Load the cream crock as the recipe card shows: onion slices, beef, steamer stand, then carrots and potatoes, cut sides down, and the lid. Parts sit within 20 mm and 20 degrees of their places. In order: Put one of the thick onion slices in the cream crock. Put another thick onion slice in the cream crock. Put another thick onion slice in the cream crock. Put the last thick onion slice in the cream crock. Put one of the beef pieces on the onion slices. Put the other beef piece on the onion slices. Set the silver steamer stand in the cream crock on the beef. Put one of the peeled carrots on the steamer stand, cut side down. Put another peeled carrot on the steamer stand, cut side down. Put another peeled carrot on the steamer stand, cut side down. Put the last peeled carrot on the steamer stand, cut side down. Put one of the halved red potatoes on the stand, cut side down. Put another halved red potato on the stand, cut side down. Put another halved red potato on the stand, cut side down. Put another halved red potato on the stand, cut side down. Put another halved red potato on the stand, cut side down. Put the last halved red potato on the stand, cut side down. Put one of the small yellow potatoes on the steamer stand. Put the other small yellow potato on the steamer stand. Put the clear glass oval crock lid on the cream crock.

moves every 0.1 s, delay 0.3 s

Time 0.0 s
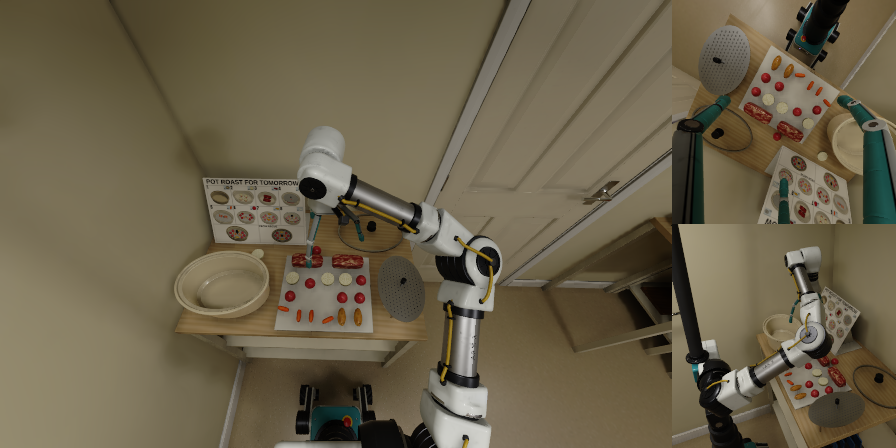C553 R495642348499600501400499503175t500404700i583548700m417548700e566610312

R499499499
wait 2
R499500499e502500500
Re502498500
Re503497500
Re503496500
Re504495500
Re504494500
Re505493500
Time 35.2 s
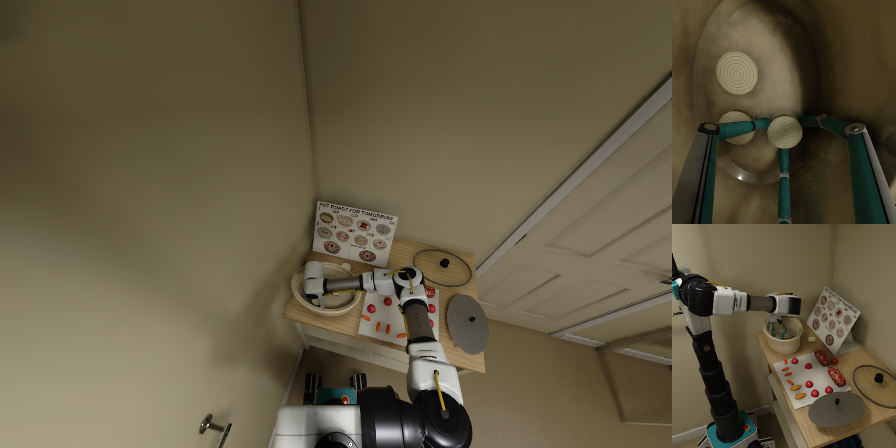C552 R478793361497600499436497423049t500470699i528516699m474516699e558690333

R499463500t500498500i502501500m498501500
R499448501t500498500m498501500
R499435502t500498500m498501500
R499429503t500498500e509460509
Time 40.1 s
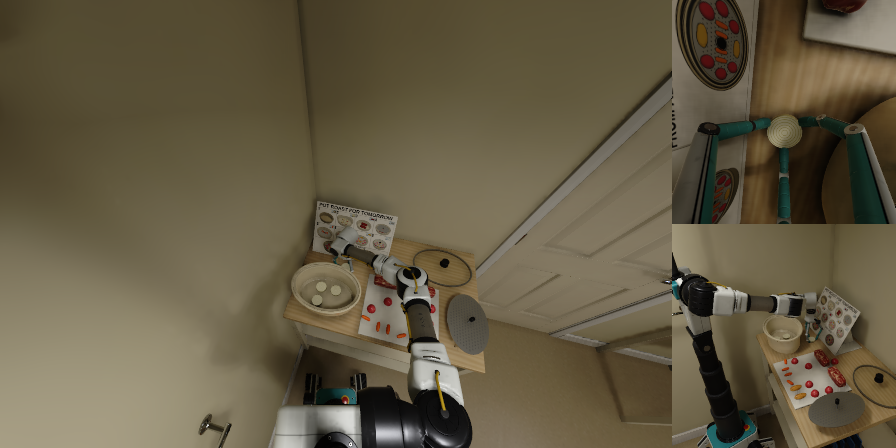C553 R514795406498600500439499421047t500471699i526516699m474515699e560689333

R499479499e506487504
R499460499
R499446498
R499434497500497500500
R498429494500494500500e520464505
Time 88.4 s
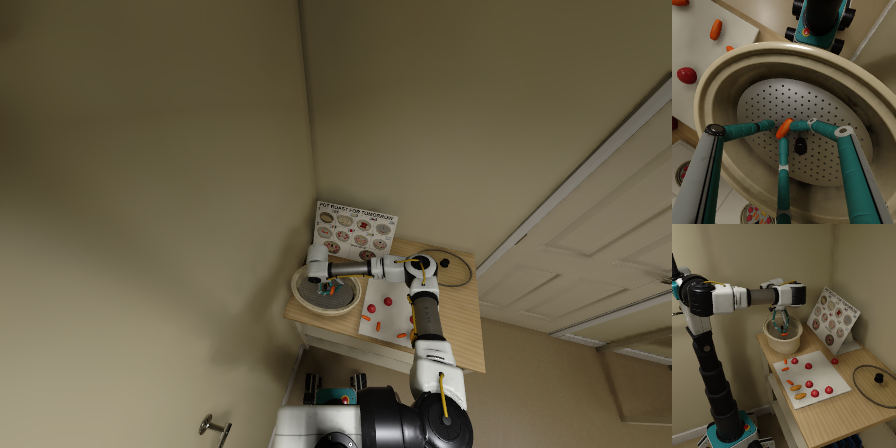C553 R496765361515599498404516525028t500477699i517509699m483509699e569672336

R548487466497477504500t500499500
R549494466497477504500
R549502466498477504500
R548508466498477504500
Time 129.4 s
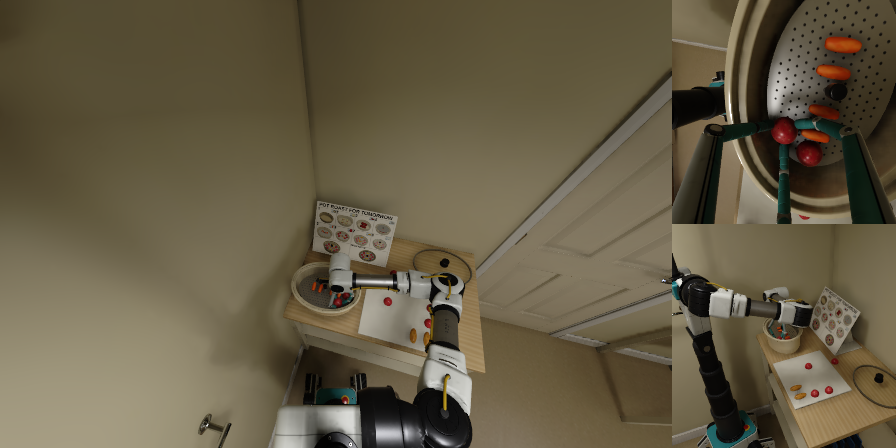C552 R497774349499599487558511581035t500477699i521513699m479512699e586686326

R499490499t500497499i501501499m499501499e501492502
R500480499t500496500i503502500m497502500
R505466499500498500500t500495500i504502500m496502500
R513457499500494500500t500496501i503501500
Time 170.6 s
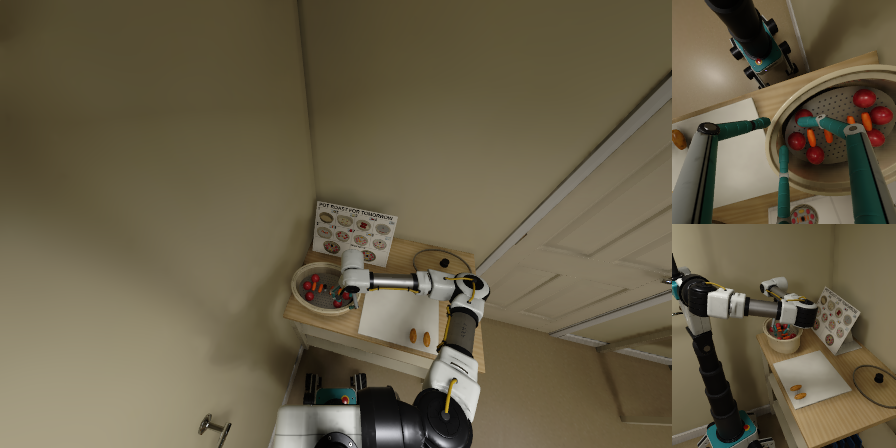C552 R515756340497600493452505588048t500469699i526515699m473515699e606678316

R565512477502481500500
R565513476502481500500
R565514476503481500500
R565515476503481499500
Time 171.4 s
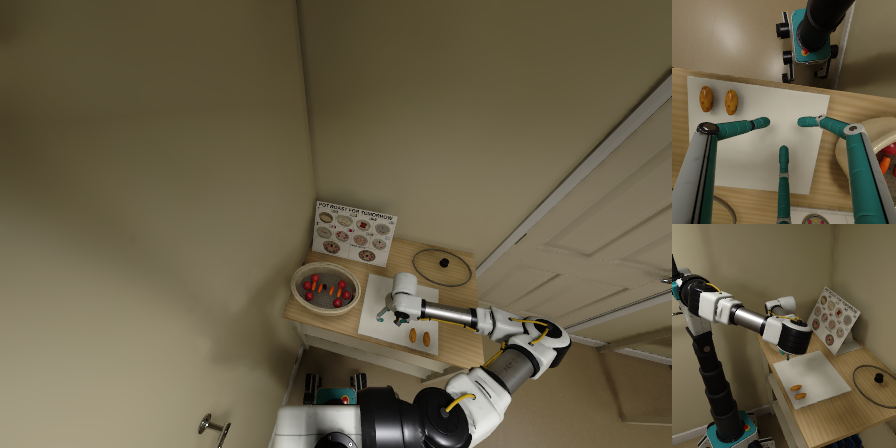C552 R560764326498600498419500559048t500469699i526515699m473515699e634671278

R562524477503483499500
R557527478502486499500
R548529481502490499500
R533528487
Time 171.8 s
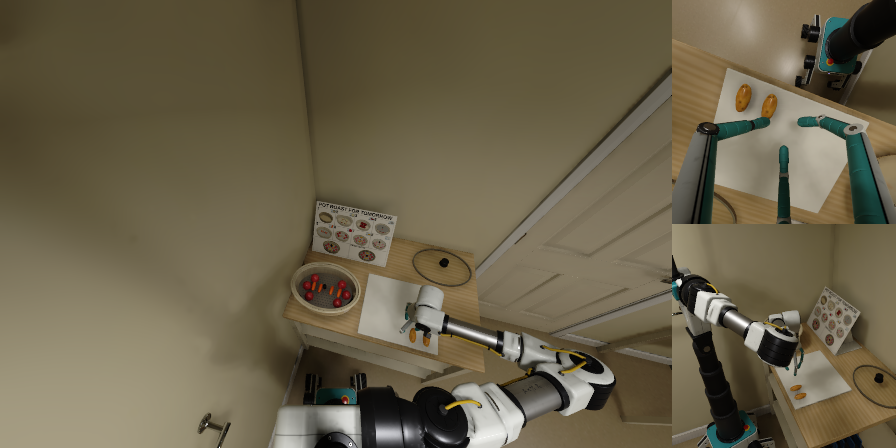C552 R582771319499600500408499539048t500469699i526515699m473515699e640665259

R520524492
R508515496
hold
R499501498
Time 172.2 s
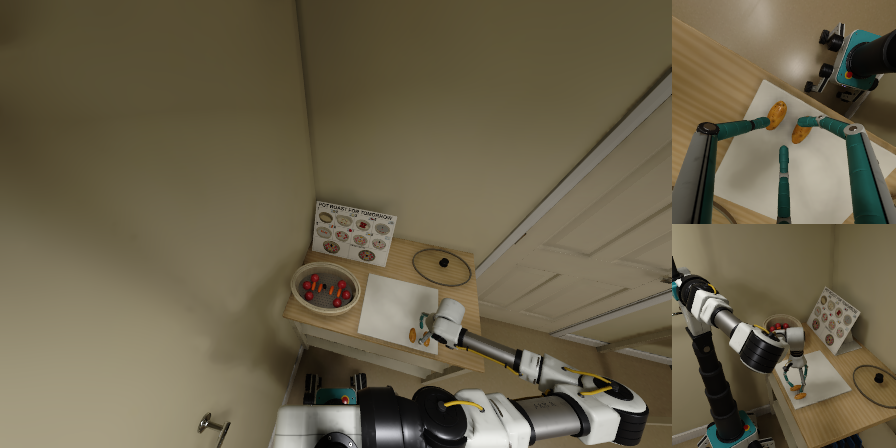C552 R597781314499600502404499529048t500469699i526515699m473515699e641662251

hold
hold
R499506499t500496500i504502500m496502500
R498514498
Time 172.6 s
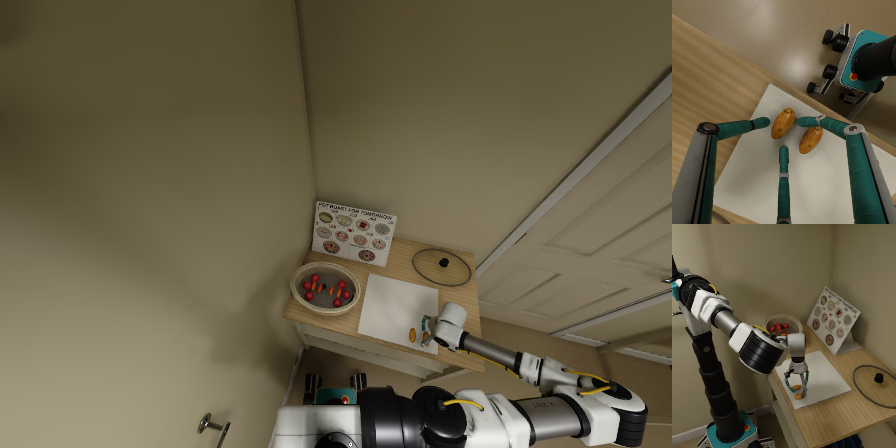C552 R599784313500600502404499528048t500469699i526515699m473515699e641663251

R498518498m497502500
R498516498
R498510498
hold
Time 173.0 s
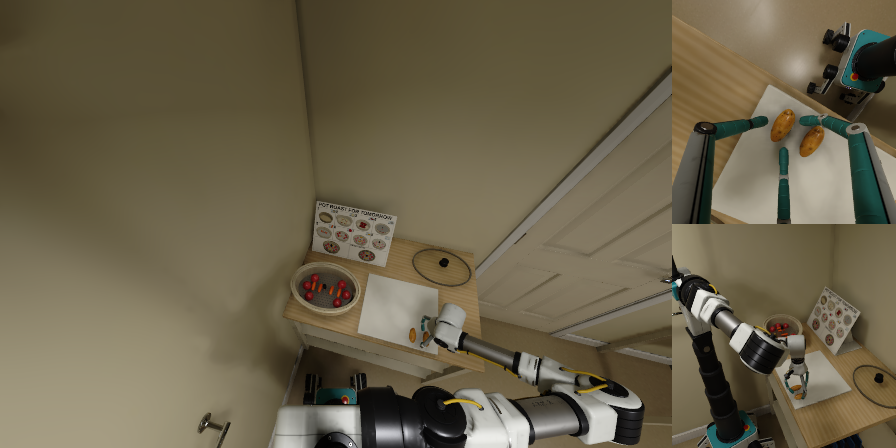C552 R599787313500600502404499528056t500465699i530517699m470517699e641663252

hold
hold
Rt500502500i498499500m502499500
Rt500507500i493496500m507496500
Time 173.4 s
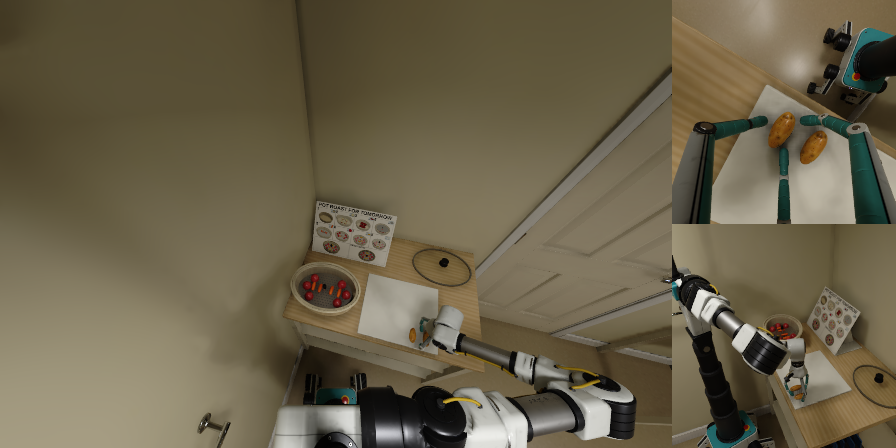C552 R598790312500600502404499528057t500465699i530517699m470518699e641665254

Rt500511500i490494500m510494500
Rt500511500i490494500m510494500
Rt500501500i497498499m503498499
Rt500504499i493496498m507496498
Rt500507498i491494497m510494497
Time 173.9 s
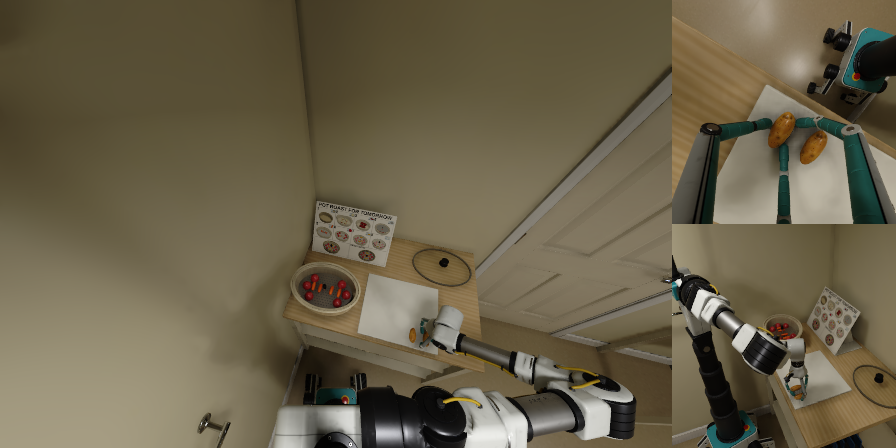C552 R598790312500600502404499528037t500475699i521512700m478513700e641665254

Rt500508498i493496498m508495498
Rt500510498i494495498m506494498
Ri495494499m504494499
hold
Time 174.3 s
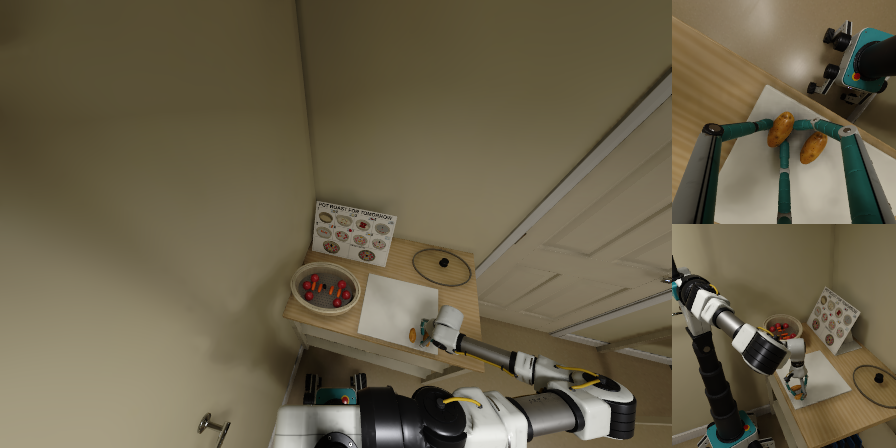C552 R598790312500600502404499528031t500475699i517511698m483511698e641665254

Rt500508498i495493498
hold
R499495500i496492498m503493498
R498487500
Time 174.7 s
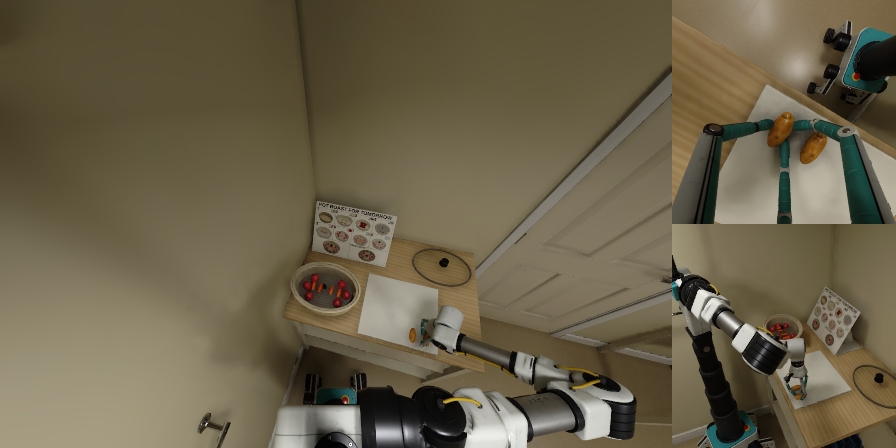C552 R598790312500600502404499528031t500476699i517511699m483511699e641665254

R491477503500501500500t500510497
R478469507500503500500
R464464512499507500500
R453464515499514500500t500508498
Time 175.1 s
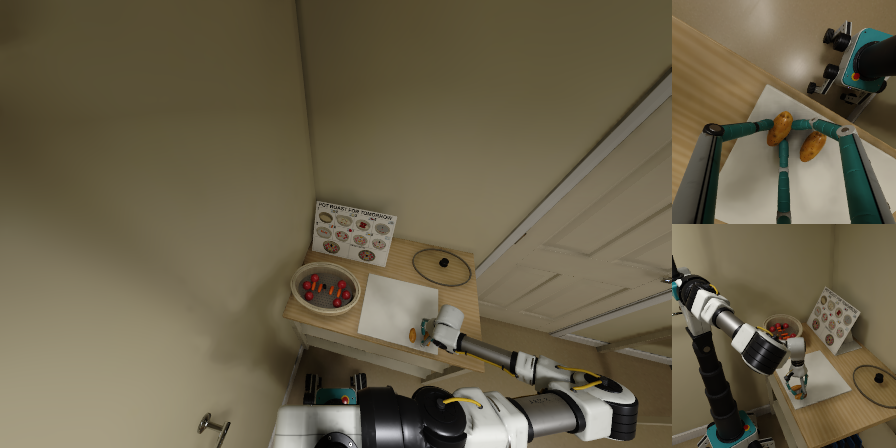C552 R598788313500600502404499529029t500476699i517509699m483510698e641665253

R448465518499519500500e494509532
R446469518499522500500e492509538
R446472518499523500500e490509542
R445475518499524500500e487510545
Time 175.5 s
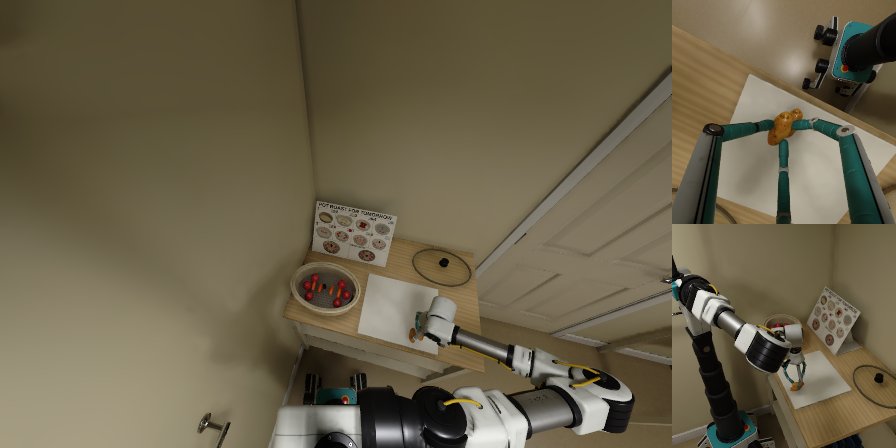C552 R587777317500600502408499538028t500477698i517509699m483509698e640665256

R445478517499524500500t500508498i497494498m502495499
R444479517499524500500
R444481518499524500500
R445481519499524500500
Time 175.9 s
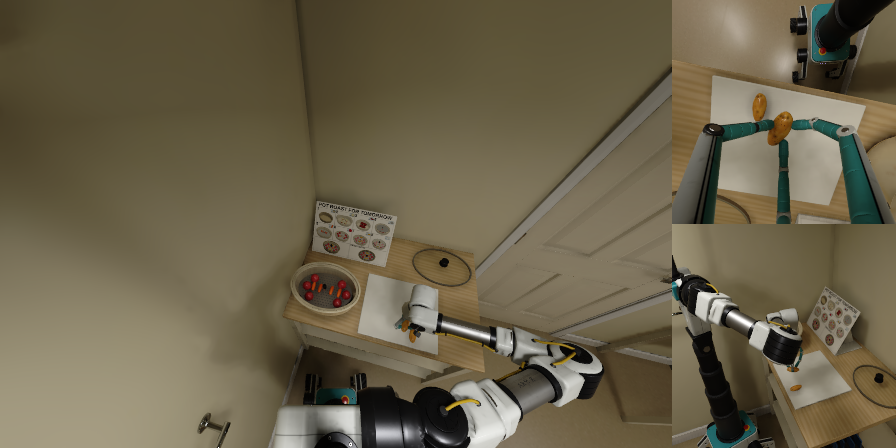C552 R566768323500600500423500564028t500477698i517509699m483509698e636670275

R445483519499524500500
R445484519499524500500e469508547
R445486519499524500500e466507546
R445486518499524500500e462505545
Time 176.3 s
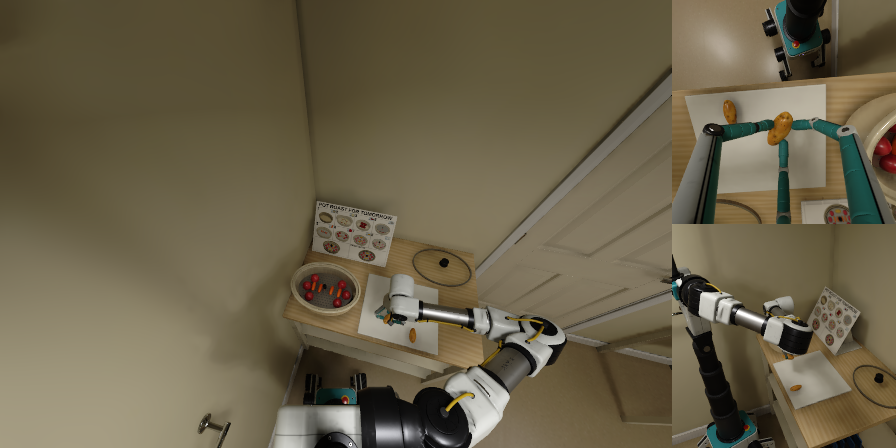C552 R548762329500600499443501582028t500477698i517509698m483509698e627675292

R444488518499524500500
R443489518499524500500
R443491518499524500500
R443492518499524499500
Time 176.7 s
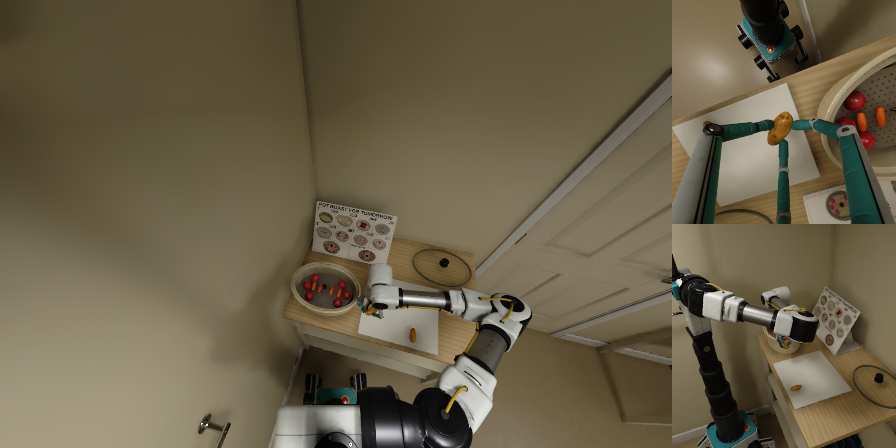C552 R529757336500600498468502595028t500477698i517509698m483509698e615677308

R443495518499524499500
R443497517499524499500
R443502518500524499500e451508526
R443508518500524499500
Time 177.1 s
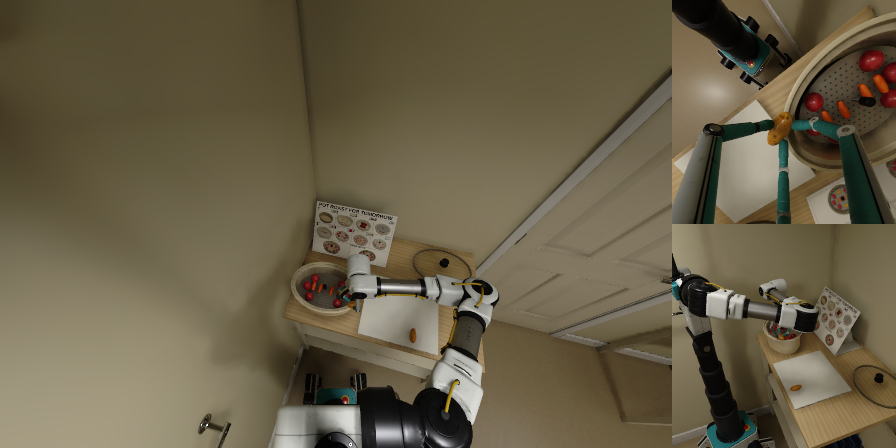C552 R513755342500600496492504600028t500477698i517509698m483509698e603679318

R445516518500521499500
R449527516500516500500
R459535511500510500500
R473539506
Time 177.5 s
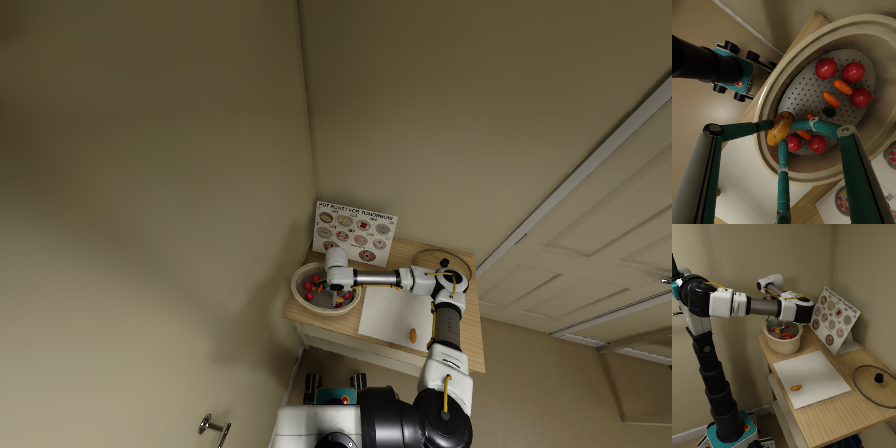C552 R494756348501600495520505598028t500477698i517509698m483509698e586682328

R486535502
R495528500501501501500
R499518499
hold
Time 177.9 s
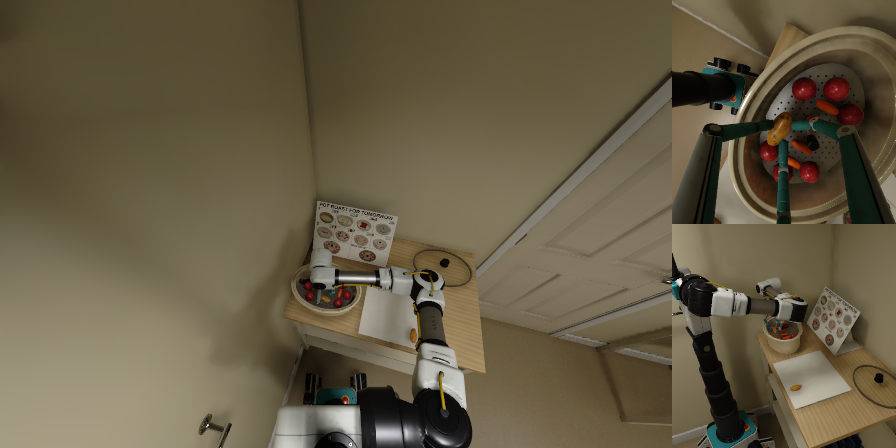C553 R481769353501600494531506595028t500477698i517509698m483509698e571690331

hold
Rm501495499
hold
hold
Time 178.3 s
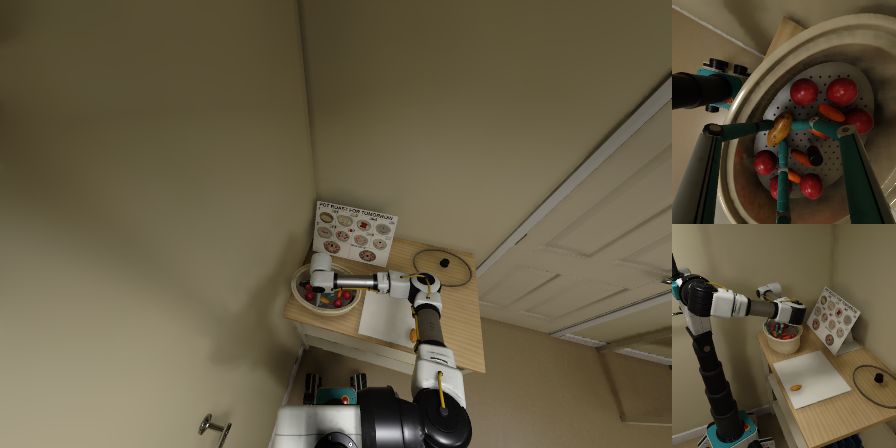C552 R481774353500600494532505595028t500477698i517509698m483509698e571693330

R499502499t500504499i499497499m500498500
R499503499t500501500i500500501m500500501
Rt500499500i501500500m499501500
R499500499t500499500i501500500m498501500
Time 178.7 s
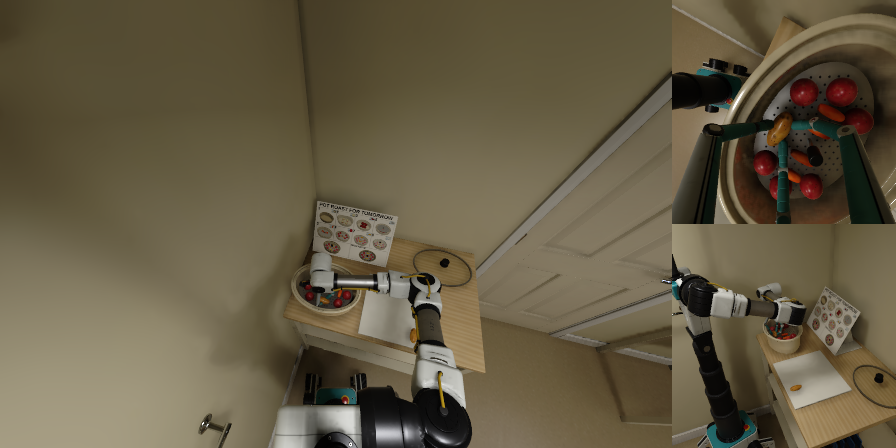C552 R481774353500600494532505595028t500477698i517509698m483509698e571693330

R500493498t500498500i502500499m497501500e501494502
R502483497t500498500i503501500m496501501e505489503
R510470494500497500500t500497500m496501500
R520461491500494500500i504503500m495503500
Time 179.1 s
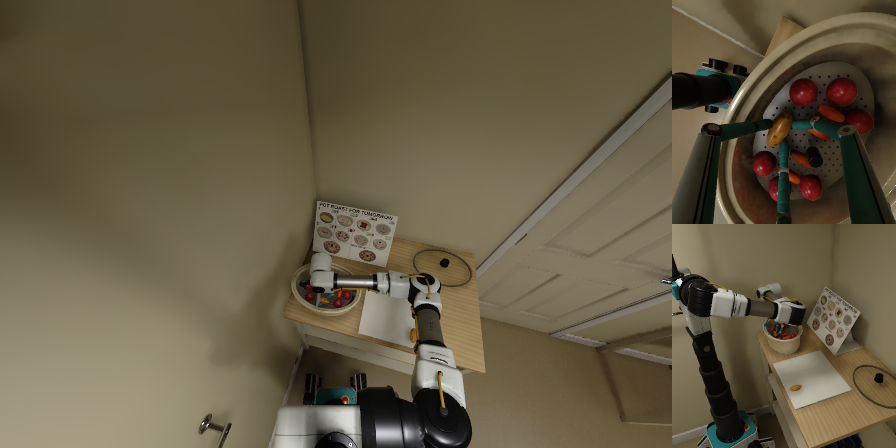C552 R481774353500600494532505595032t500475699i519510699m482510698e570693330

R532461487501488500500t500499501i504503501m496503501
R540467484501483500500
R546476482501479500500t500499501m499502501
R548483481500477500500t500499500i501501500
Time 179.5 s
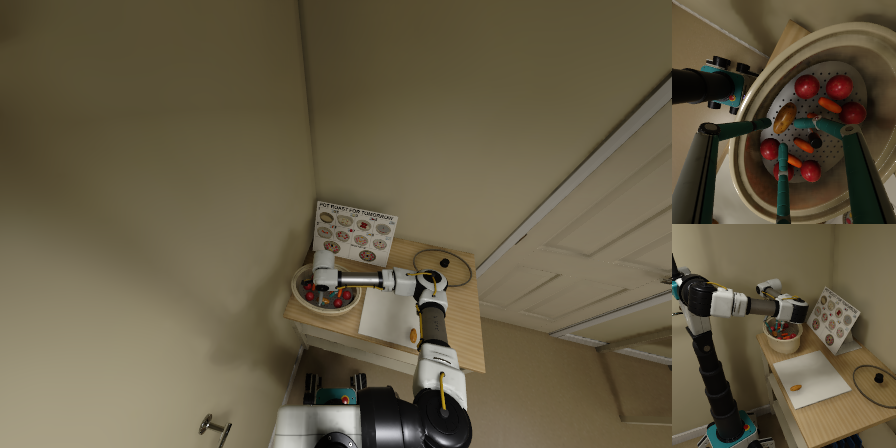C552 R487763351500600495526505596042t500471699i523513699m476513698e577687330

R549489480500476500500e549485479
R550493480501476501500e549485475
R550496480501476501500
R549499480501476500500
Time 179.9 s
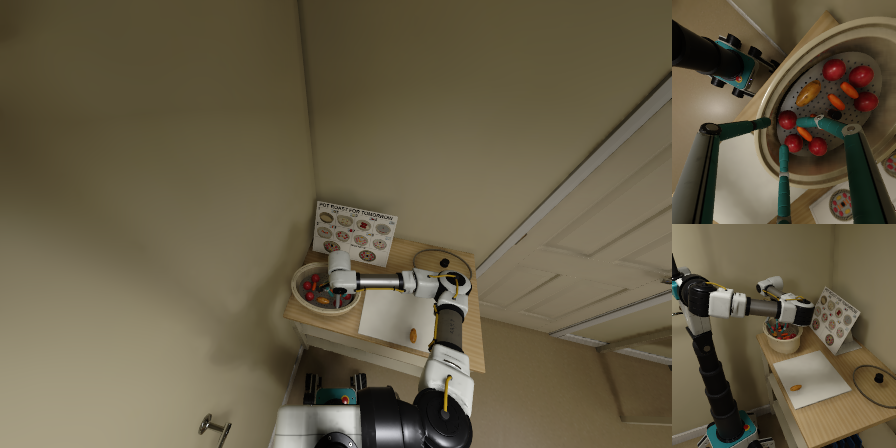C552 R503757345500600496501504600045t500470700i525514700m475515699e593682324

R548501481500476500500
R547503481500477500500m499500500
R548505481500477500500
R548507480501477500500
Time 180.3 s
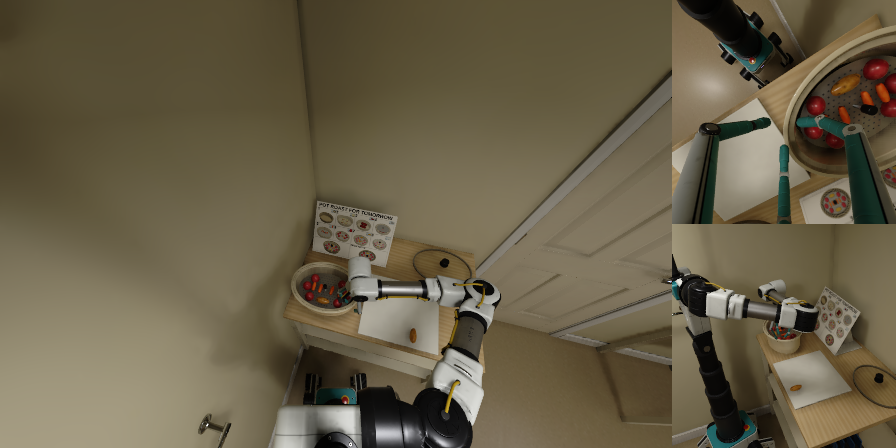C552 R520757338500600498473502596046t500470699i525515700m475515699e608678315

R548509481501476500500
R547510482501476500500
R547511483501476500500
R547513482501476500500
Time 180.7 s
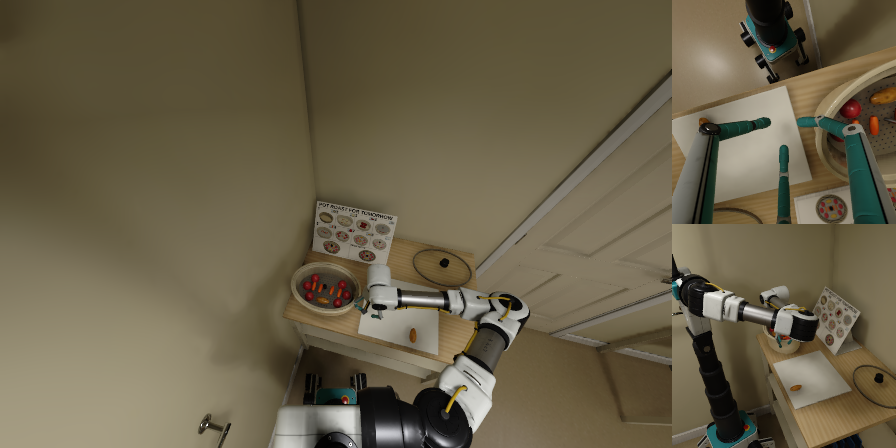C552 R534758333500600499452501588046t500470699i525515700m474515699e618676305

R547514481501476499500
R546514481501477499500
R546515482501477499500
R546517482501477500500
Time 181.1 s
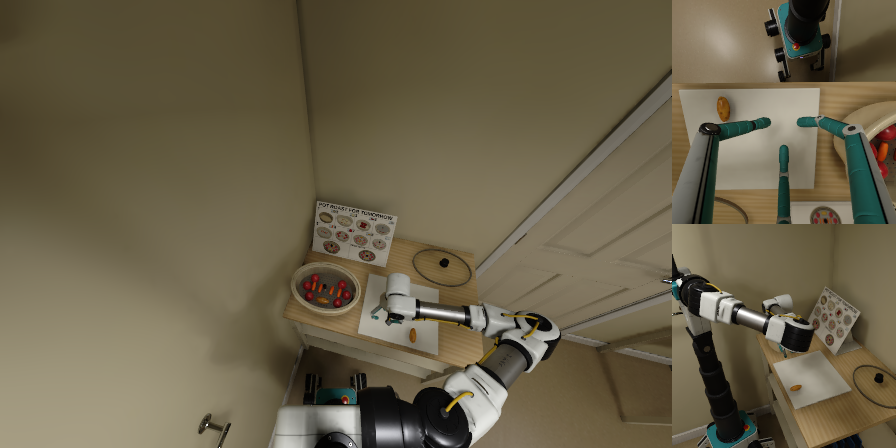C552 R553763327499600500427500569046t500470699i525515700m474515699e630673287

R546521482501476500500
R545526481501477500500
R541530483501480499500
R535533486501485499500
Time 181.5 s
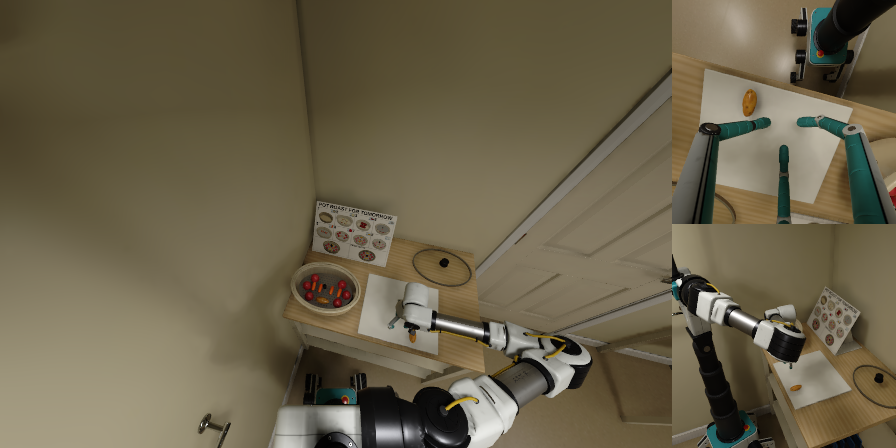C552 R567768322499600501413499550046t500470699i525515700m474515699e636671275

R525530490
R515524494
R507514496500499500500
hold
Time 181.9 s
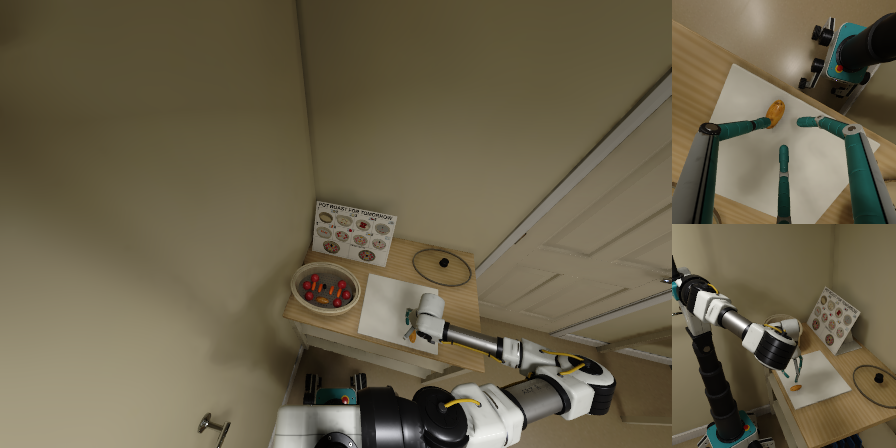C552 R582780317500600501404499529046t500470699i525515700m474515699e639668262

hold
hold
hold
R498507499t500494500i505503500m495503500
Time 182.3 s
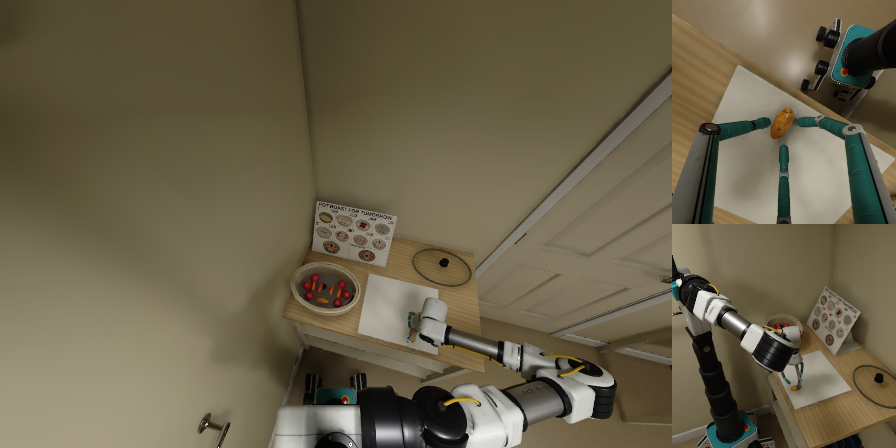C552 R584784317500600501404499528046t500470699i525515700m474515699e639669262

R498514498
R499518498e498503507
R499517498
hold
R499505498
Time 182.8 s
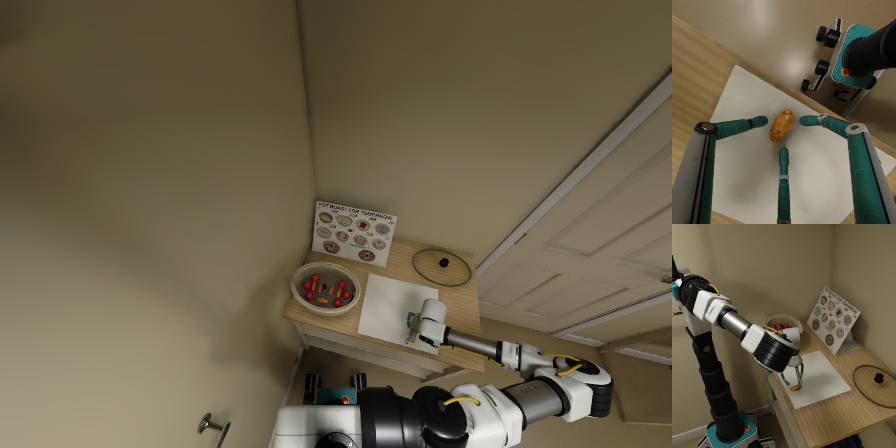C552 R584787317500600501404499528056t500465699i530517700m470517699e639670262

hold
hold
hold
Rt500503500i497499500m502499500
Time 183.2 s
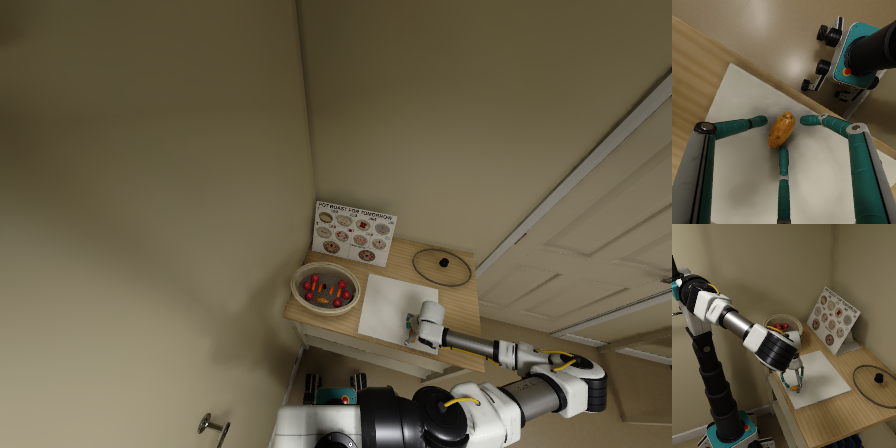C552 R584790316500600501404499528057t500465699i530517700m470518699e638670264

Rt500508500i493496500m507496500
Rt500512500i490494500m510494500
Rt500512500i490494500m510494500
Rt500503499i496498499m504498499
Rt500506498i492495497m508495497
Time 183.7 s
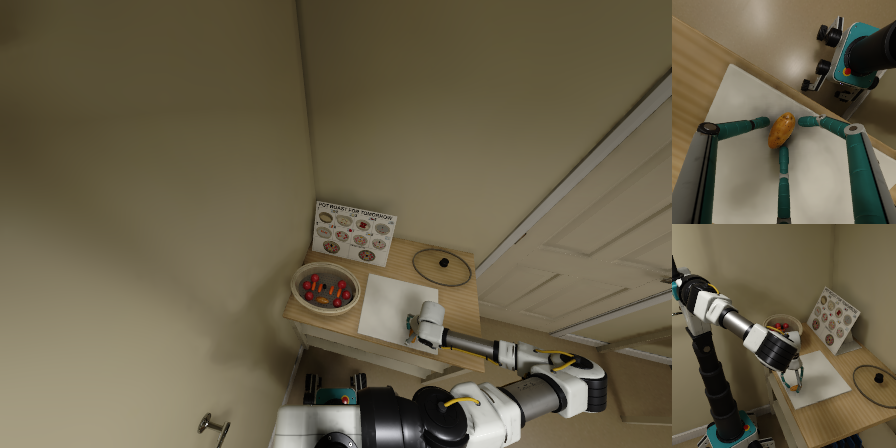C552 R584791316500600501404499528046t500471699i525515700m474515699e638670264

Rt500507497i490494496m510494496
Rt500509498
Ri493494498m507494498
Rt500507499i499494500m498497501
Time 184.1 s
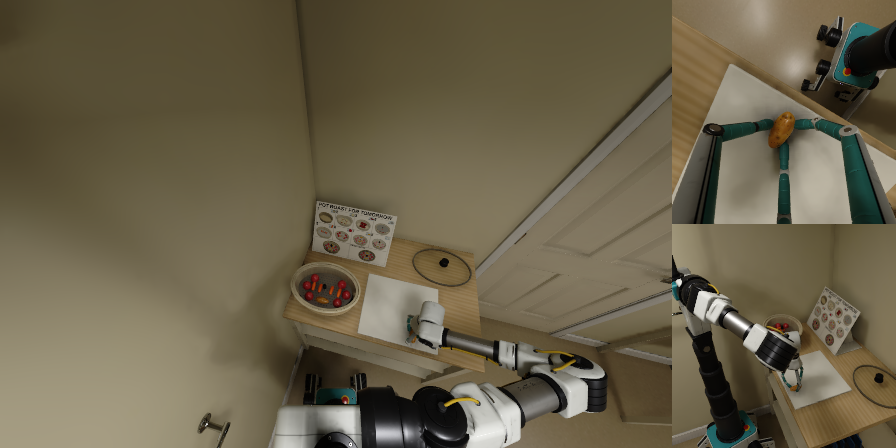C552 R584791316500600501404499528034t500476699i519512699m480512699e638670264

hold
Rt500507498i500493499
hold
R499494499
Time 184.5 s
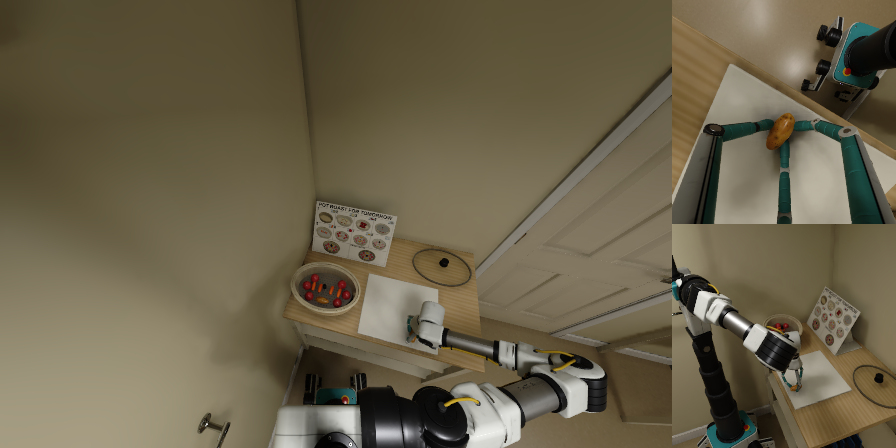C552 R584791316500600501404499528031t500476699i517512699m483511699e638670264

R499485500
R493472503501498500500
R483460509501495500500
R472454516501490500500
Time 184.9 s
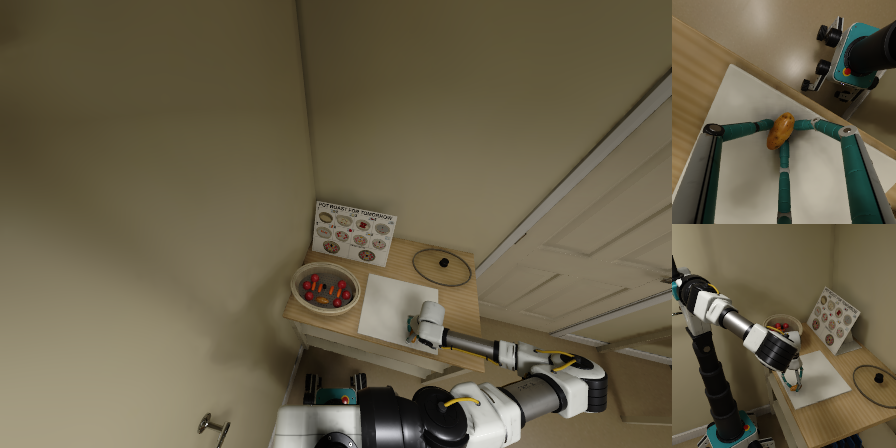C552 R584790316500600501404499528031t500476699i518512699m482511699e638670264

R463455522500484499500m499496499
R458460525500479499500
R455465527501476499500
R453469527501474499500
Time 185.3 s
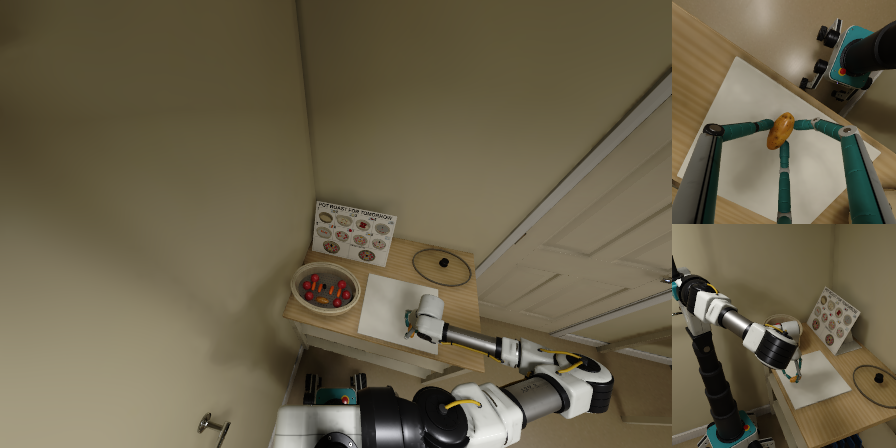C552 R577776321499600503402499519031t500476699i518511699m482511698e638668267

R451472528501474499500
R450476529501474499500e477501550
R450479530501475499500e474500550
R450480529501475499500e471498549
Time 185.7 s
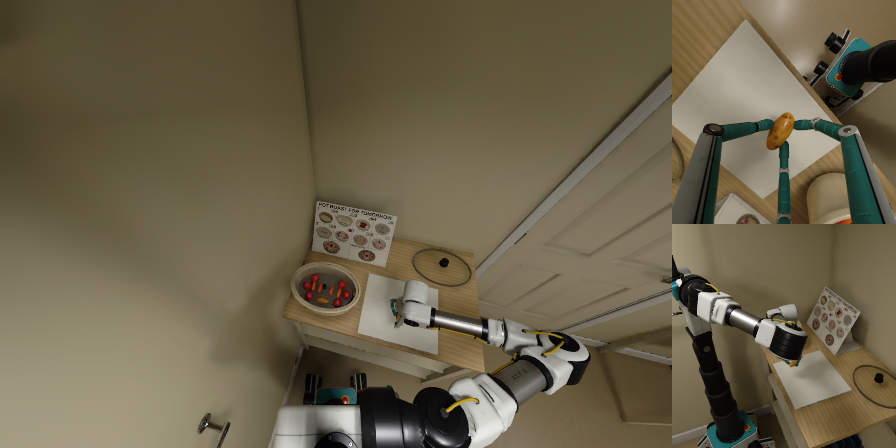C552 R565766330500600503400500494031t500476699i518511698m482511698e635670277

R450482529501475499500e468497548
R449483529501475499500
R448485530502475498500
R448487531502475498500
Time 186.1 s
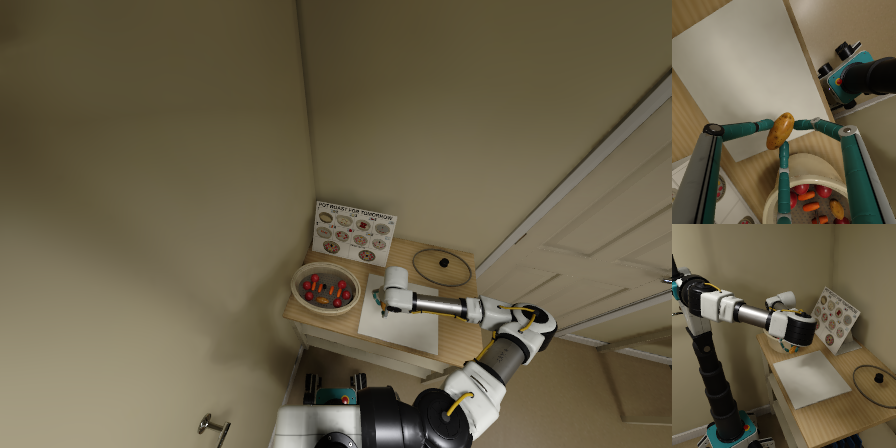C552 R547759342500600504407501462031t500476699i518511698m482511698e623671299

R448489532502475499500
R449492531501475499500
R450494530501475498500t500508498m499497501
R450497530501475498500
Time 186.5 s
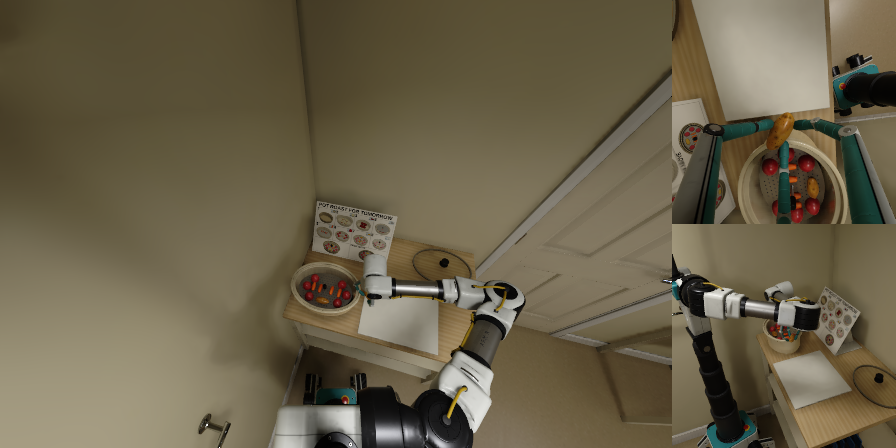C552 R533755352501600505420504440031t500476699i518511698m482511698e613670311

R450501530501475498500
R450506530501475498500e453500526
R450510529502474498500e452502523
R452517528502476498500t500509498m500496499e451506520
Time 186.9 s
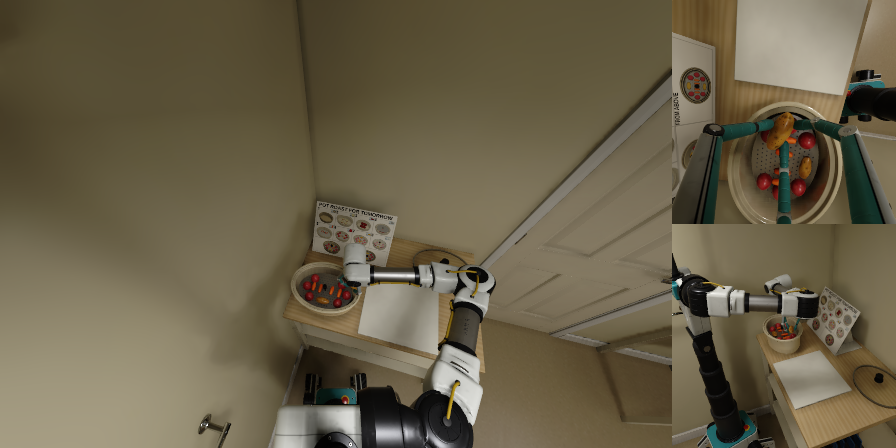C552 R514754365501600506443505418031t500476699i518511698m482511699e594669326

R453527527502480499500i497494499m501495498e451513516
R462536521501486499500t500510497i496493498m502494498
R474542514i496492498
R487538506t500509497
